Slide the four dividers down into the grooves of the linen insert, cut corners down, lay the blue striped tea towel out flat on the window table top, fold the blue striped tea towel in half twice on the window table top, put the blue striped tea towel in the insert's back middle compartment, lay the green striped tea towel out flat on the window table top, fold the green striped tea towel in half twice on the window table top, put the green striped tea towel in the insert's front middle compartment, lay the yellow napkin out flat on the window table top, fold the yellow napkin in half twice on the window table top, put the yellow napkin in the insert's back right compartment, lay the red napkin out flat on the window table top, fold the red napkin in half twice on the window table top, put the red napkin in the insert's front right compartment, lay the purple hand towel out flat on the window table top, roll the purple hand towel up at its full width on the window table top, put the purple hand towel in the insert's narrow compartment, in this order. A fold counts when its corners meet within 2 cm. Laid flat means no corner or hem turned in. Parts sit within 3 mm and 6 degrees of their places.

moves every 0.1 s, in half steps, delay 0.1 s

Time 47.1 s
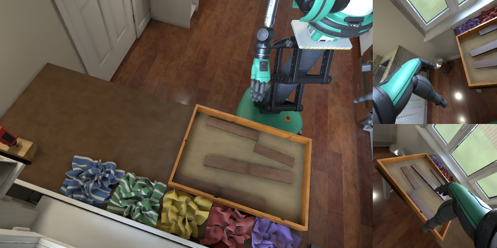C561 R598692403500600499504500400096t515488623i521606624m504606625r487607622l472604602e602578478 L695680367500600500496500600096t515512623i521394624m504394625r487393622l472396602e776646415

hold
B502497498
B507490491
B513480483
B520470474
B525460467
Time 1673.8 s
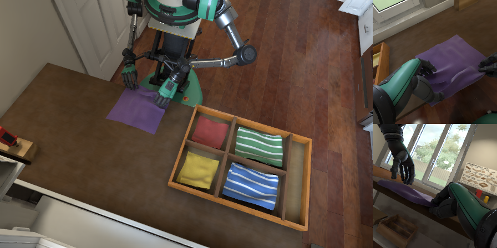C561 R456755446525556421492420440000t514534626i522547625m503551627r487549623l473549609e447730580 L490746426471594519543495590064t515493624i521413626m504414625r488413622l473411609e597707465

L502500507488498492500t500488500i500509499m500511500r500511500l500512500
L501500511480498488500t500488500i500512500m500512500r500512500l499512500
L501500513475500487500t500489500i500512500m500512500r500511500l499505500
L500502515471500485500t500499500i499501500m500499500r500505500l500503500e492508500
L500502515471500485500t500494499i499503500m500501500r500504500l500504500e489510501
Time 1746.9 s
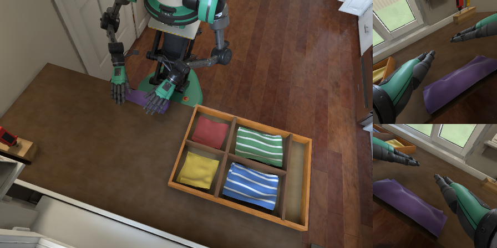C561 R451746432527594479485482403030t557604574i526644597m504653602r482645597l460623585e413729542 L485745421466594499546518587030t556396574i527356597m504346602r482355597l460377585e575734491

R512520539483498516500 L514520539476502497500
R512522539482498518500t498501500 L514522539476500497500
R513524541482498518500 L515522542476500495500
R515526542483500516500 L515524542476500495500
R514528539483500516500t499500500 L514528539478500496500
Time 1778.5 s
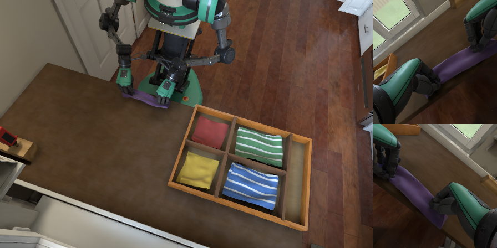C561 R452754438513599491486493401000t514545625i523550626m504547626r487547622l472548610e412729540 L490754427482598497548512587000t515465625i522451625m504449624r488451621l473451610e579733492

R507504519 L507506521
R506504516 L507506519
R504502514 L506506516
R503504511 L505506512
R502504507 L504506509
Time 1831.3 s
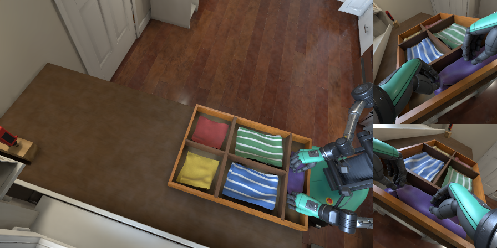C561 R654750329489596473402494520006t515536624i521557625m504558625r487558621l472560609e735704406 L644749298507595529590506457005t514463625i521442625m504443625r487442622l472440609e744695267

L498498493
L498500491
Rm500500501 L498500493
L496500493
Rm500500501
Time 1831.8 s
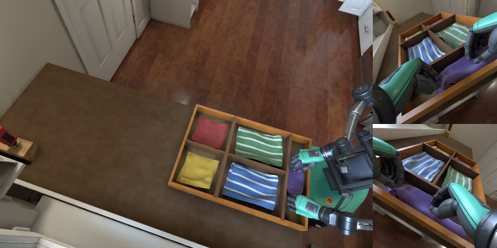C561 R654750329489596473402494520006t515536624i521557625m504557625r487558621l472560609e735704406 L643749296507595529590506457005t514463625i521442625m504443625r487442622l472440609e743695267

Rm500501500r500500501 L497500495
Rm500501500
hold
hold
Rr500501500
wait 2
Rm500502501
L500502500
L500506500
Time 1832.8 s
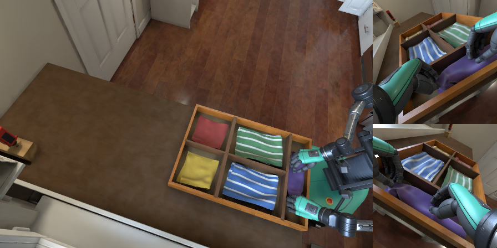C561 R654750329489596473402494520006t515536624i521557625m504557625r487558622l472560609e735704406 L643749296507595529590506457005t514463625i521442625m504443625r487442622l472440609e743694267

L499506502
L499506502
R500500500 L500500500m500499501
Lm500498501
Rm499501500r500500499
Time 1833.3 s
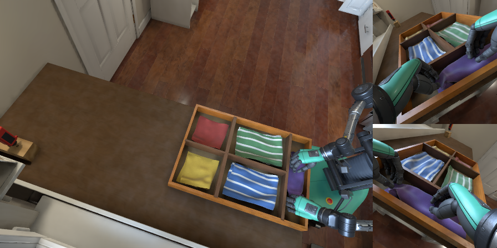C561 R654750329489596473402494520006t515536624i521557625m504558626r487558622l472560609e735704406 L643750296507595529590506457005t515463625i521442625m504444625r487442622l472440609e743694267

hold
Rm500500499
Rr500500501
hold
Lm499499500
Rm500501501
L498500499498500501500
L498500499495498503500
L499502502493498504500
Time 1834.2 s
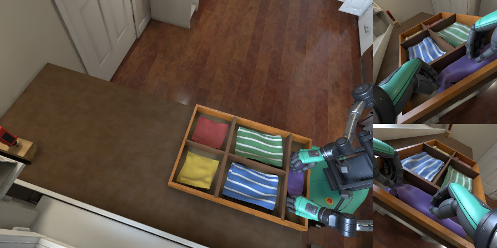C561 R654750329489596473402494520006t515536624i521557625m504558625r487558622l472560609e735704407 L643750296507596528590506457006t515463625i521442625m504443625r487442622l472440609e743694267

L503504505490498507500m500498500
L505504505489500509500
Rr500499499 L503504505487500511500
L503502503489500509500
L503500503491500508500m501501500
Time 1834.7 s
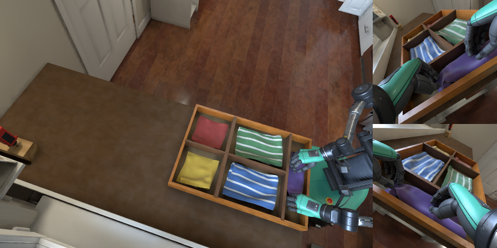C561 R654750329489596473402494520006t515536624i521557625m504557625r487558622l472560609e735704407 L643751296500598520590509457006t515463625i521442625m504442625r487442622l472440609e747696266

Rr500501500 L501500502495500505500
Rr500501501 L499500502m500501500
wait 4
L500500500
L500502500
L500504500
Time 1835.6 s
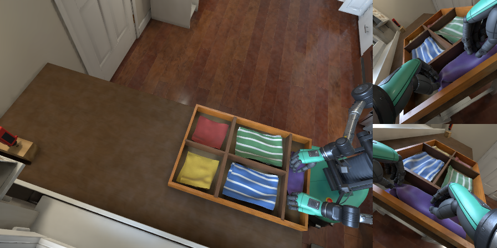C561 R654750329489596473402494520006t515536624i521557625m504557625r487558622l472560609e735704407 L643751296496599515590511457006t515463625i521442625m504442625r487442622l472440609e748697265

hold
L499504502
Rr500500499 L499504502
Lt501501499
L500504500
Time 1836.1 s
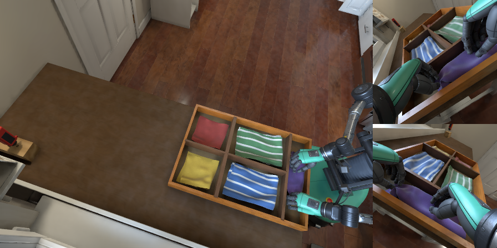C561 R654750329489596473402494520006t515536624i521557625m504557625r487558621l472560609e735704406 L643752297496599515590511457005t514463625i521442625m504442625r487442622l472440609e748697265

Rr500500501
hold
Lt501500500i500501500r500503500l500503500
Lt501495499i500503499m500502499r500505500l500505500
Lt501491498i500505498m500503499
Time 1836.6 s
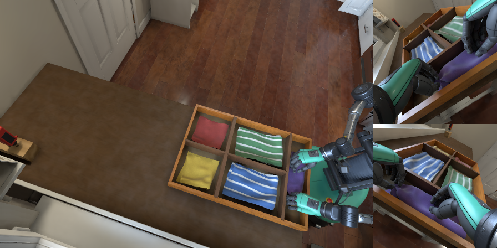C561 R654750329489596473402494520006t515536624i521557625m504558625r487558622l472560609e735704406 L643752296496599515590511457005t515463623i521443625m504443625r487444622l472442609e748697266

hold
Lt500496499r500502500l500502500
Lt500499500i500501500
Rr500500499 L500500500t500502501i500500501
Lt500503501m500499501r500501500
L499500498t500503501m500500501r500501500l501501500
L499500496r500502500
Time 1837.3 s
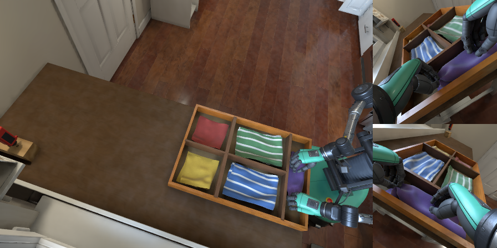C561 R654750329489596473402494520006t515536624i521557625m504558625r487558621l472560609e735704407 L643752297496599515590511457000t515458623i521446625m504445625r487449622l472446609e748698266

Rr500500501 L499500496t500503501l500501500
Rm500500499 L498500493l500501500
L498498493
L497498495
Rm500501501 L497498495
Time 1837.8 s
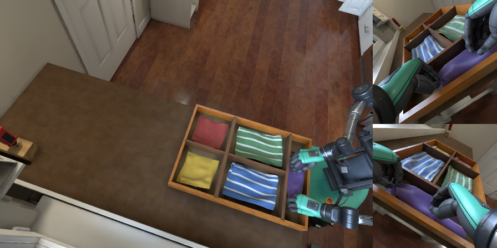C561 R654750329489596473402494520006t515536624i521557625m504557624r487558622l472560609e735704407 L643752295496599515590510457000t516461624i521446625m504445625r487450622l472448609e748697265

L497500495
L500500494i500499500
L500500494
L498500493
Rm500501500 L496500493
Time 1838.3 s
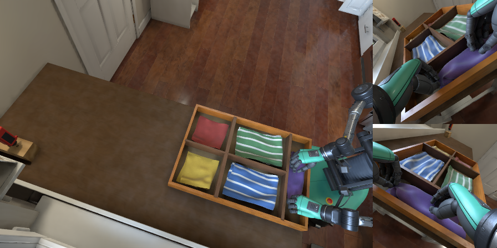C561 R654750329489596473402494520006t515536624i521557625m504557625r487558622l472560609e735704407 L642752294496599515590511457001t516461624i521445625m504445625r487450622l472448609e748697265

L497498495
Rr500501499 L499498496
L499498496
hold
Rr500500501
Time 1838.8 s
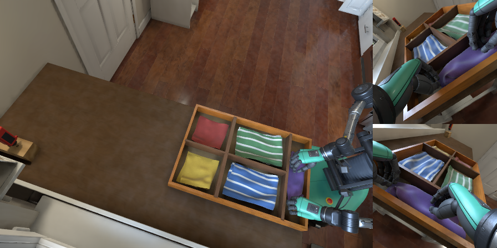C561 R654750329489596473402494520006t515536624i521557625m504557625r487558621l472560609e735704407 L642752292496599515590511457001t516461624i521445625m504445625r487450622l472448609e747696265

Rm500501501 Lt499502500i500498500m500497500r500491500l500494500
L500500500
R500500500 Lr500494500l499493500
Ll500496500
Ll500498500
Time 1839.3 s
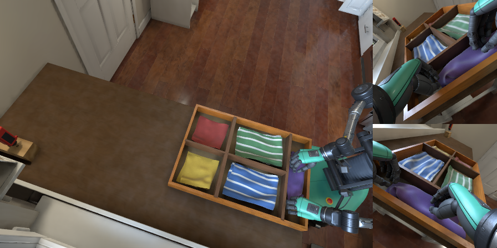C561 R654750329489596473402494520006t515536624i521557625m504558626r487558622l472560609e735704407 L642752292496599515590511457005t515463624i521443625m504442625r487442622l472441609e747696265

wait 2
R500494500t500496500i500504500m499504499r500504500l501504500 L500492500t500505500i500496500m500496500r500496500l500496500
R500486500m499505499r500505499 L500482500
R500476500m500504500r500504500l500503500 L501472498
R500472500m501501500r500501500 L499466498
R500468500 L499460498
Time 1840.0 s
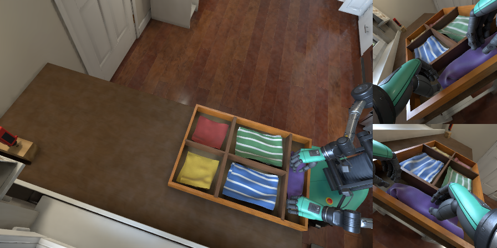C561 R654747329489596473402495520014t515533624i521561625m503562625r487562621l473563609e735704407 L642749292496599515590510457013t515468624i521439625m504439625r487439622l472436609e747696264

R500464500m500499500r500499500 L499456498
R505462504 L502456492501500498500
R513464504 L508458486503502497500
R523468507 L513464477505502495500
R529472508 L515470469505502495500
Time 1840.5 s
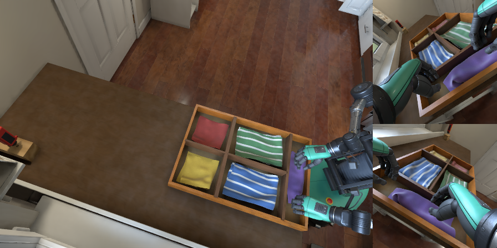C561 R655738329489596472402495520014t515533624i521561625m504562625r487562622l472564609e735704409 L643737290497599517590510457014t515468624i521439625m504438625r487438622l472436609e748694259

R533476509 L517472463507502496500
R535476510 L519474464508502494500
R534474512e509502521 L519476464509502492500
R534474512e507502521 L518476466506504493500
R534474512 L517474463506504493500
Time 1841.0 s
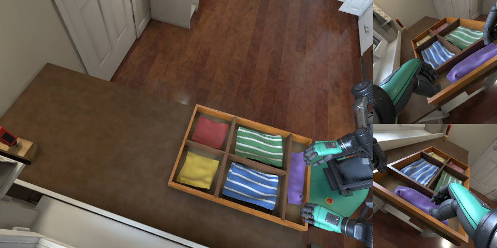C561 R663732332489596473402494520014t515533624i521561625m504562625r487562622l472564609e737705412 L647731282502597522589508456014t515468624i521439625m504438625r487438622l472436609e750691255

R532478511 L516474465506502493500
R529480508 L513478468506502493500
R523484507 L511484474505502495500
R517488505 L507488481
R512490503 L506490487503500497500
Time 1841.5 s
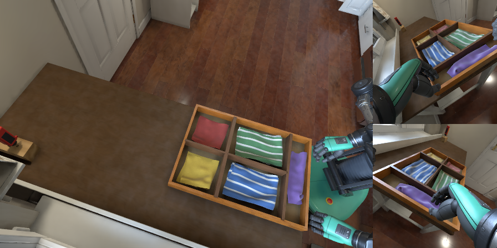C561 R671726334489596473402494520014t515533624i521561625m504562625r487562622l472564609e740706416 L651725274507596527589506454014t515468624i521439625m504438625r487438622l472436609e751689251

hold
hold
hold
hold
hold
R504498507499498502500t500494500i500506500m500506500r500506500l500506500 L507496504t500506500i500493500m500494500r500493500l500493500
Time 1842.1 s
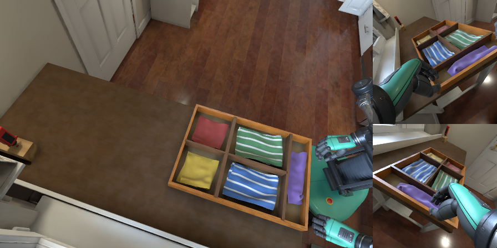C561 R672725335489596473402495520014t515533624i521561625m504562625r487562622l472564609e740706416 L651724272509596528589506454014t515468624i521439625m504438625r487438622l472436609e751688250

R508496517501496502500t500488500i500511500m500511500r500510500l500510500 L514494508501498502500t500512500i500487500m500488500r500491500l500488500
R513494529501494502500t500484500i500516500m500513500r500512500l500513500 L522492510501496504500t500516500i500483500m500484500r500486500l500485500
R517492536501492504500t500483500i500517500m500515500r500515500l500514500 L528490512501496504500t500518500i500483500m500483500r500483500l500483500
R519492543501488504500t500483500i500517500m500516500r500514501l500518499 L533486516501494504500t500518500i500483500m500483500r501486500l501484499
R522490548503486505500t500483500i500516500m500518500r500516501l500517497 L536484521503494503500t500516500i500485500m500484500r500483499l501487497
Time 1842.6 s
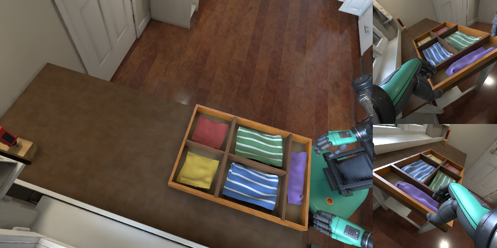C561 R676724342488595473401491513057t515511625i521584626m504582625r487581622l472585609e744706425 L657722275504596529590509457060t514490624i521415625m504416625r488417622l472412609e758690248

R523488550503486505500r500513500e518482569 L538484521503494505500m500490500l500493497
R525490551501488504500e522476571 L538484519503494505500
R525490551501488504500r500504499 L538484519503494505500
R525490551503486505500 L538484519503494503500
R523490550503486505500 L538486519503492503500
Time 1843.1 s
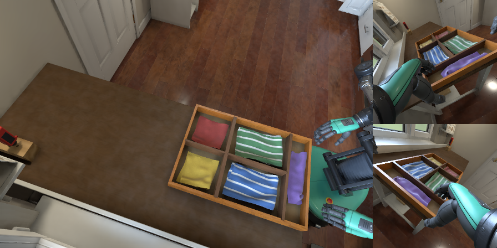C561 R682721355487595473401486501080t515499624i521594626m504594625r487595622l472595606e750700443 L667718280498595531592514463080t514501624i521406625m504406625r487406621l473408608e770692244

R519490549503488505500 L538486519503492505500
R517490542501488504500 L535486516503494505500
R515490535501490504500 L528490512501496502500
R511494526501494502500 L520492510502498501500
R507496519501496502500 L515494506502498501500
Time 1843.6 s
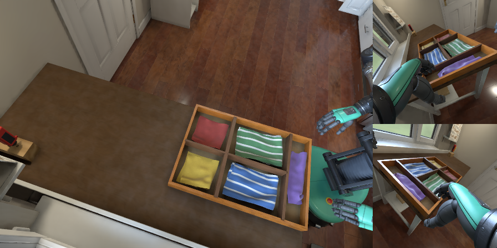C561 R686719365485595473402483492080t515499624i521594626m504594625r487595622l472595606e755692455 L674715284494594532593517468080t514501624i521406625m504406625r487406621l473408608e779692243

R504498509
L502498501
R500500500
hold
hold
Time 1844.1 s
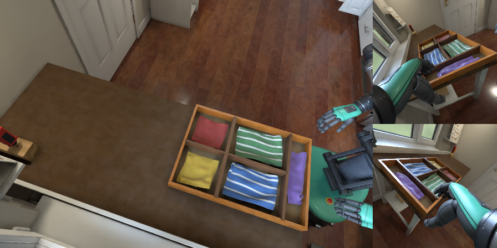C561 R687718366485595473402482491080t515499624i521594626m504594625r487595622l472595606e756689459 L675714284493594533593518469080t514501624i521406625m504406625r487406621l473408608e781692242

hold
hold
hold
hold
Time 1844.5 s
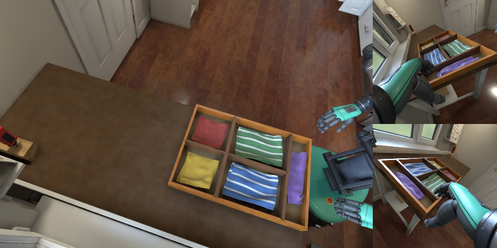C561 R687718366485595473402482491080t515499624i521594626m504594625r487595622l472595606e756689459 L675714284493594533593518469080t514501624i521406625m504406625r487406621l473408608e781692242

hold
hold
hold
hold
hold
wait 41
done
